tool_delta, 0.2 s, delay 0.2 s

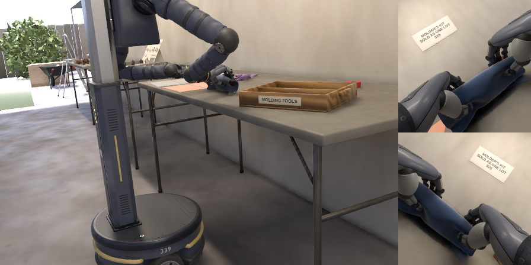R 109 227 1813, 55 69 47, 55 -72 42, 19, tips 16 33 124, 20 68 125, 4 65 124, -12 66 121, -28 64 109. L 61 227 1929, 72 69 8, -69 72 -11, 29, tips 16 -25 124, 21 -71 125, 4 -69 125, -13 -67 121, -28 -66 109. Base. Camera 1086, -2 25 97, 100 8 0

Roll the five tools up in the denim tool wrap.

R502493495501500500485t501511496i500492498m500498499r500500500l500500500 L503508495499500500485t500486497i500508498m500503499r500500500l500500500 B500500500
